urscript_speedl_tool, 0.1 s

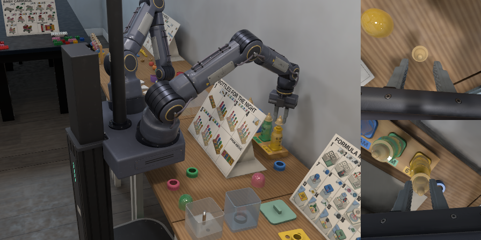R 448 779 1490, 0 100 0, 87 0 -50, 28. L -58 875 1649, -3 99 -15, -97 0 23, 42. Base. Camera 954, 1 47 88, 100 -3 0

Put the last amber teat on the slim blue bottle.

speedl(in_tool([0.002, -0.002, 0.029, 0.00, 0.00, 0.00]), a=5) # right
rq_move(205) # right
speedl(in_tool([-0.008, -0.003, 0.051, 0.00, 0.00, 0.00]), a=5) # left
rq_move(158) # left
set_base([0.000, 0.000, 0.00])
